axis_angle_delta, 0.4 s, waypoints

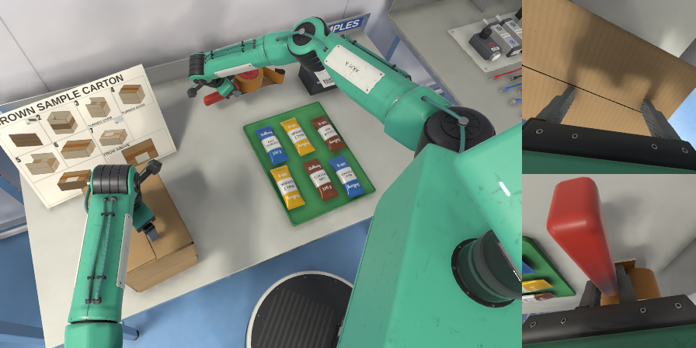R 629 -574 71, -32 -49 -81, 84 -55 0, 22. L 626 4 206, 0 0 -100, -92 39 0, 100. Base. Camera 296 197 1051, 11 -45 -88, -92 -38 7

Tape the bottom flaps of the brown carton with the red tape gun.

right position: 1.3 4.8 8.0; rotation: 0.83 -0.56 -0.02 12.4; gripper: 0.0
left position: 0.0 0.1 -0.3; rotation: -0.66 0.28 -0.70 0.7
base: 0.0 0.0 0.0
